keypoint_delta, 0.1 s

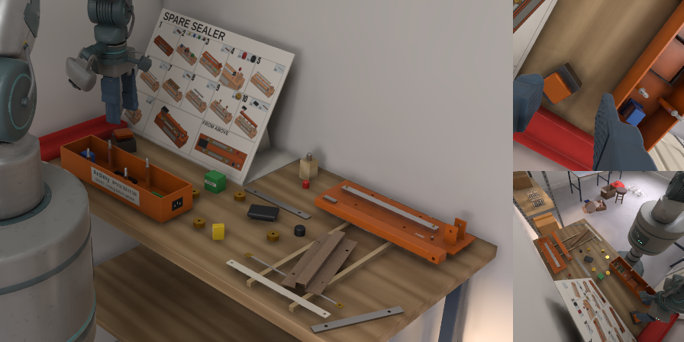R -281 787 1708, 0 100 0, -41 0 -91, 56. Base. Camera 895, 2 47 88, 100 -4 0

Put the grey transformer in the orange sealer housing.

R504501507489501504510501497
